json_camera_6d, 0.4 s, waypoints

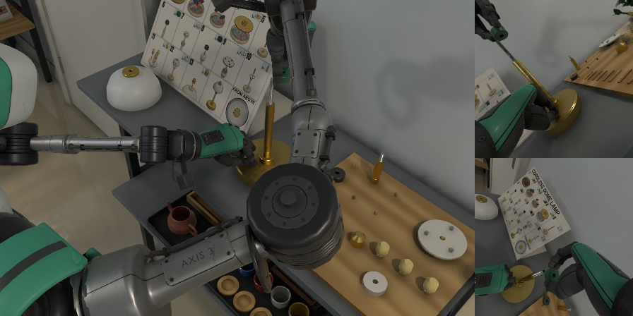R 76 -162 894, 0 71 70, 17 -69 70, 25, tips 15 26 124, 23 63 124, 6 68 126, -10 42 56, -22 42 51. L 22 15 1046, 47 47 75, -80 59 12, 0, tips 9 -54 119, 16 -58 127, 6 -44 70, -10 -42 61, -21 -40 56. Base. Camera 770, 1 -71 -71
{"right": {"position": [0.076, -0.162, 0.894], "rotation": [-0.985, -0.121, 0.122, 0.172, -0.693, 0.701], "gripper": 0.025, "thumb": [0.015, 0.026, 0.124], "index": [0.023, 0.063, 0.124], "middle": [0.006, 0.068, 0.126], "ring": [-0.010, 0.042, 0.056], "little": [-0.022, 0.042, 0.051]}, "left": {"position": [0.022, 0.015, 1.046], "rotation": [0.383, 0.654, -0.652, -0.797, 0.591, 0.124], "gripper": 0.000, "thumb": [0.009, -0.054, 0.119], "index": [0.016, -0.058, 0.127], "middle": [0.006, -0.044, 0.070], "ring": [-0.010, -0.042, 0.061], "little": [-0.021, -0.040, 0.056]}, "base": [0.000, 0.000, 0.000]}

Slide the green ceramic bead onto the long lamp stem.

{"right": {"position": [0.069, -0.166, 0.902], "rotation": [-0.985, -0.123, 0.119, 0.171, -0.691, 0.702], "gripper": 0.010, "thumb": [0.014, 0.035, 0.122], "index": [0.024, 0.063, 0.124], "middle": [0.006, 0.058, 0.122], "ring": [-0.010, 0.043, 0.056], "little": [-0.022, 0.042, 0.051]}, "left": {"position": [0.023, 0.028, 1.063], "rotation": [0.388, 0.652, -0.651, -0.812, 0.576, 0.093], "gripper": 0.000, "thumb": [0.016, -0.048, 0.122], "index": [0.018, -0.042, 0.122], "middle": [0.007, -0.044, 0.069], "ring": [-0.010, -0.041, 0.061], "little": [-0.021, -0.040, 0.056]}, "base": [0.000, 0.000, 0.000]}
